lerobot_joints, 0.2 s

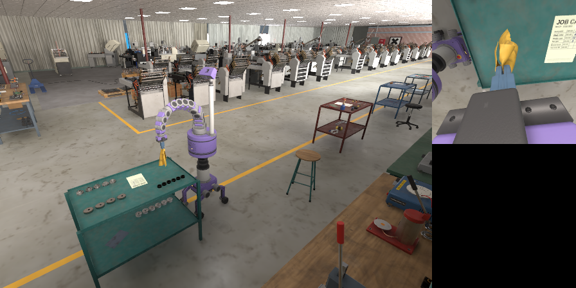R joints -42 12 24 16 -39 25 -69, 583 117 288, 0 1 -100, 100 0 0, 2. Torso joints 154. Base. Camera 1519 1914 1256, -61 -67 -43, -74 67 0
{"j1.pos": -41.5, "j2.pos": 11.9, "j3.pos": 24.1, "j4.pos": 15.7, "j5.pos": -38.6, "j6.pos": 24.6, "j7.pos": -69.2, "grip.pos": 2, "t1.pos": 154.1, "forward.pos": 0.0, "left.pos": 0.0, "turn_left.pos": 0.0}

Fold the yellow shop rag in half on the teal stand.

{"j1.pos": -41.5, "j2.pos": 11.9, "j3.pos": 24.1, "j4.pos": 15.7, "j5.pos": -38.6, "j6.pos": 24.6, "j7.pos": -69.1, "grip.pos": 0, "t1.pos": 154.1, "forward.pos": 1.3, "left.pos": 0.0, "turn_left.pos": -0.1}
